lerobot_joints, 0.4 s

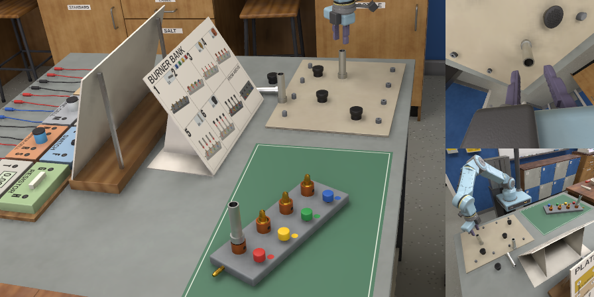R joints 63 50 36 70 -53 82 -95, 504 -440 141, -1 0 -100, 70 -71 0, 37. Torso joints 517. Base. Camera 262 1320 860, 31 -80 -52, -95 -30 -11
{"j1.pos": 62.7, "j2.pos": 49.9, "j3.pos": 36.1, "j4.pos": 69.6, "j5.pos": -52.5, "j6.pos": 82.4, "j7.pos": -94.9, "grip.pos": 51, "t1.pos": 517.0, "forward.pos": 0.0, "left.pos": 0.0, "turn_left.pos": 0.0}

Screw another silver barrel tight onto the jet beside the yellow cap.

{"j1.pos": 62.7, "j2.pos": 50.9, "j3.pos": 35.8, "j4.pos": 70.5, "j5.pos": -52.4, "j6.pos": 80.1, "j7.pos": -93.6, "grip.pos": 51, "t1.pos": 517.1, "forward.pos": 0.0, "left.pos": 0.0, "turn_left.pos": 0.0}
